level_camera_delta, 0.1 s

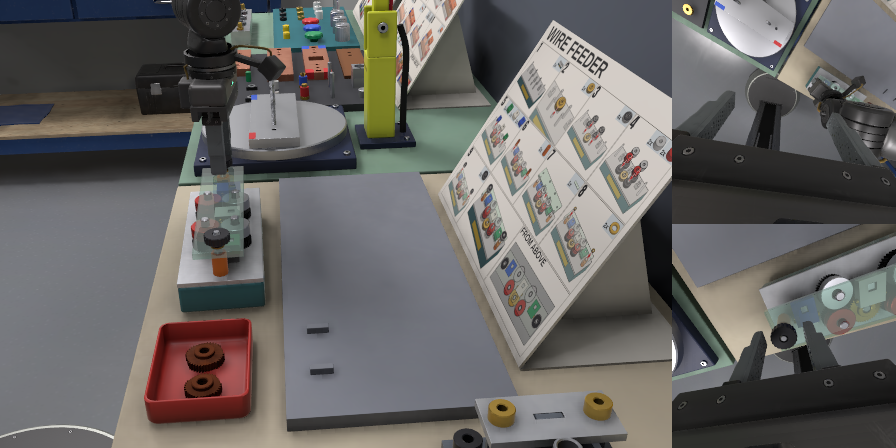R -167 402 962, 0 100 0, -1 0 -100, 45. L -175 57 1118, 0 100 0, 38 0 -93, 110. Camera 504, -1 47 88, 100 2 0

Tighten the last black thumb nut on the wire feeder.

R500500500500467500500 L500500500
